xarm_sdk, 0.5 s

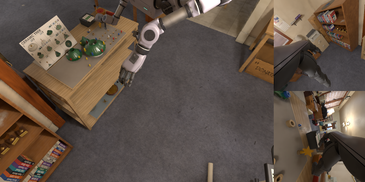R 73 -620 966, -43 -52 -74, 58 -79 22, 40, tips 16 9 117, 24 84 118, 5 44 74, -11 40 66, -27 38 59. L 488 385 1466, 0 0 -100, -100 0 0, 96, tips 15 12 123, 26 -105 124, 5 -106 125, -16 -106 122, -40 -102 103. Base. Camera 792 801 2172, -32 -39 -86, -75 66 -2
right.set_servo_cartesian([73.4, -619.5, 966.3, 163.7, 39.8, 25.8])
right.set_gripper_position(357)
right.move_thumb(15.5, 8.7, 117.0)
right.move_index(24.1, 84.1, 118.0)
right.move_middle(5.0, 44.0, 74.1)
right.move_ring(-11.3, 40.1, 65.7)
right.move_little(-27.1, 37.7, 59.5)
left.set_servo_cartesian([488.3, 385.4, 1465.9, -180.0, 0.1, -90.0])
left.set_gripper_position(850)
left.move_thumb(15.0, 12.0, 123.1)
left.move_index(25.9, -105.4, 124.4)
left.move_middle(5.0, -106.2, 125.3)
left.move_ring(-16.1, -106.3, 121.7)
left.move_little(-39.7, -102.0, 103.2)
base.move(0.0, 0.0, 0.0)

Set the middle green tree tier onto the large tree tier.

right.set_servo_cartesian([73.1, -618.6, 965.9, 163.7, 39.9, 25.8])
right.set_gripper_position(435)
right.move_thumb(15.0, 0.1, 122.6)
right.move_index(25.1, 94.3, 124.3)
right.move_middle(5.0, 44.0, 73.3)
right.move_ring(-11.5, 40.0, 65.0)
right.move_little(-27.1, 37.7, 59.6)
left.set_servo_cartesian([488.3, 386.0, 1466.2, -179.9, 0.1, -90.0])
base.move(-0.5, 1.4, 0.1)
